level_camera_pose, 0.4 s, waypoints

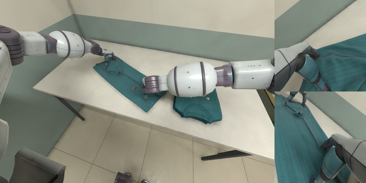R 62 618 463, 0 100 2, 4 -2 100, 117, tips 22 -8 152, 30 129 154, 6 129 155. L -254 618 798, 1 100 2, -40 2 -92, 119, tips 21 13 151, 30 -129 154, 6 -130 155. Base. Head 17 53. Camera 1440, 0 80 60, 100 0 0
R516654366500600502504498600117t500500500i500500500m500500500 L437655449501600502460502408119t500500500i500500500m500500500 B500500500 E500500

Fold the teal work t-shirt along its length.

R515655365500600501506499600117t501500500m500500499 L438655450501600502457502410119t500500499i500501500m499501500
